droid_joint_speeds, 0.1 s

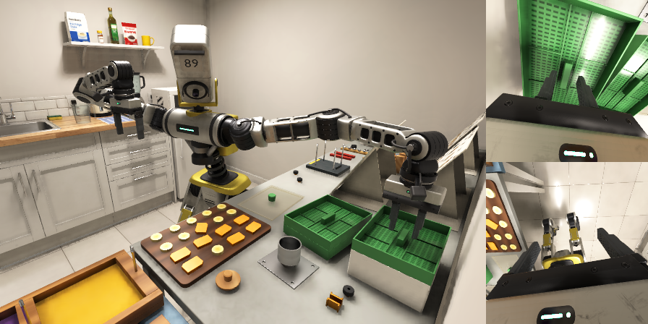R joints 122 37 -78 119 -52 103 -91, 281 -111 261, 0 0 -100, 0 -100 0, 110. L joints 53 109 -61 53 -77 92 -63, 152 749 118, 0 0 -100, -18 -98 0, 39. Torso joints 354. Base. Camera 809 716 486, -78 -51 -35, -55 83 0

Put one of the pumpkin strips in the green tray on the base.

[0.00, -0.01, 0.00, 0.00, 0.00, 0.00, 0.00, 0.00, 0.08, 0.40, 0.05, 0.90, 0.14, 0.07, 0.58, 0.61, 0.000, 0.000, 0.000, 0.00]
